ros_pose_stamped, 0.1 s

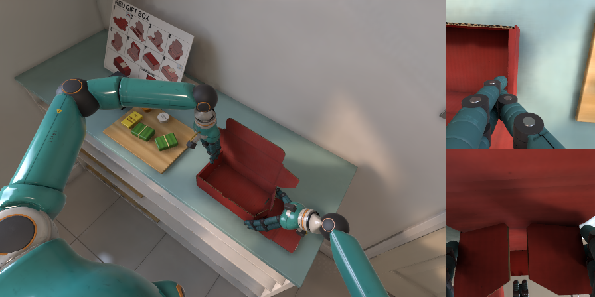R 525 -65 849, 1 77 -63, -100 2 0, 126, tips 0 -77 144, 12 74 146, -12 77 145. L 539 174 926, 0 -8 -100, 1 100 -8, 0, tips 0 -23 143, 12 -24 157, -12 -24 157. Base. Camera 158 -110 1645, 49 29 -82, 59 -80 7
right_pose: {position: {x: 0.5246, y: -0.0647, z: 0.8494}, orientation: {x: -0.633, y: 0.645, z: 0.302, w: 0.304}}
right_gripper: {position: 0.1261}
right_thumb: {thumb_x: 0.0000, thumb_y: -0.0770, thumb_z: 0.1443}
right_index: {index_x: 0.0115, index_y: 0.0742, index_z: 0.1463}
right_middle: {middle_x: -0.0115, middle_y: 0.0771, middle_z: 0.1455}
left_pose: {position: {x: 0.5392, y: 0.1736, z: 0.9263}, orientation: {x: 0.007, y: 0.999, z: -0.041, w: 0.000}}
left_gripper: {position: 0.0000}
left_thumb: {thumb_x: 0.0000, thumb_y: -0.0226, thumb_z: 0.1427}
left_index: {index_x: 0.0115, index_y: -0.0241, index_z: 0.1573}
left_middle: {middle_x: -0.0115, middle_y: -0.0245, middle_z: 0.1575}
base: {forward: 0.0000, left: 0.0000, turn_left: 0.000}

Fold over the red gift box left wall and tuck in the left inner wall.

right_pose: {position: {x: 0.5249, y: -0.0646, z: 0.8491}, orientation: {x: -0.632, y: 0.645, z: 0.303, w: 0.304}}
right_thumb: {thumb_x: 0.0000, thumb_y: -0.0753, thumb_z: 0.1447}
right_index: {index_x: 0.0115, index_y: 0.0733, index_z: 0.1464}
right_middle: {middle_x: -0.0115, middle_y: 0.0750, middle_z: 0.1461}
left_pose: {position: {x: 0.5399, y: 0.1780, z: 0.9213}, orientation: {x: 0.007, y: 0.999, z: -0.041, w: 0.000}}
left_thumb: {thumb_x: 0.0000, thumb_y: -0.0369, thumb_z: 0.1328}
left_index: {index_x: 0.0115, index_y: -0.0139, index_z: 0.1560}
left_middle: {middle_x: -0.0115, middle_y: -0.0133, middle_z: 0.1561}
base: {forward: 0.0001, left: -0.0001, turn_left: 0.000}
